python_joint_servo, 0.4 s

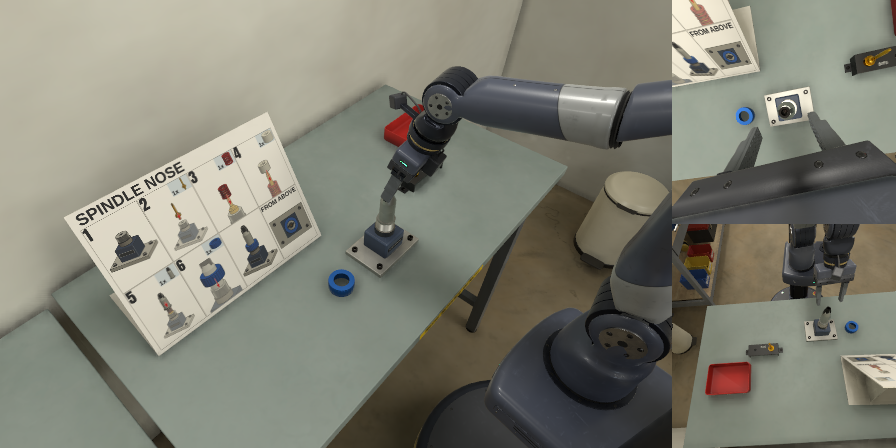R joints -13 13 90 0 60 0, 487 99 209, 29 7 -95, 22 -98 0, 68. Torso joints 455. Base. Camera 66 616 800, 52 -44 -73, -65 -76 0
arm.servo_j([-0.227, 0.219, 1.564, 0.004, 1.055, 0.004])
arm.gripper.move(0.068)
torso.move(0.455)
base.move(0.000, 0.000, 0.000)

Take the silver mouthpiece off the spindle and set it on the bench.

arm.servo_j([-0.213, 0.359, 1.634, 0.001, 0.844, -0.005])
